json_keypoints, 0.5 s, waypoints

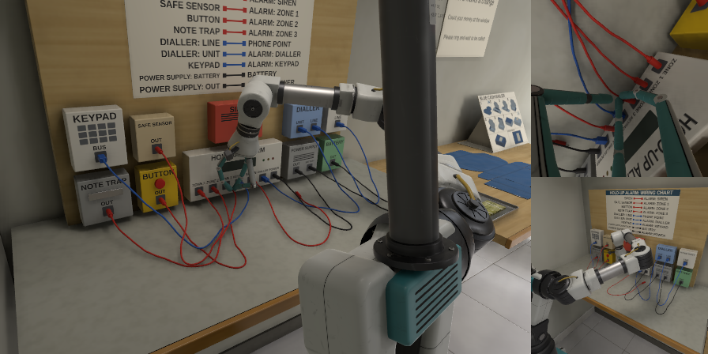R 690 -224 50, 34 -4 -94, 93 -13 35, 9, tips 0 -19 167, 5 3 197, -7 2 198. Base. Camera -79 362 495, 68 -63 -39, -66 -75 5
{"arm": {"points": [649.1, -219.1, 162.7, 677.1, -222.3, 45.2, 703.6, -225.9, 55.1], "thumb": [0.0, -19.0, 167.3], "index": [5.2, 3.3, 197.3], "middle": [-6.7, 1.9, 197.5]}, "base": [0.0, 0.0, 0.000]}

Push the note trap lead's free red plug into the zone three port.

{"arm": {"points": [648.3, -219.6, 163.0, 672.0, -222.2, 43.9, 706.6, -226.9, 56.7], "thumb": [0.0, -18.6, 167.5], "index": [11.3, 6.7, 196.8], "middle": [-12.6, 5.5, 197.1]}, "base": [-0.2, 0.0, 0.000]}
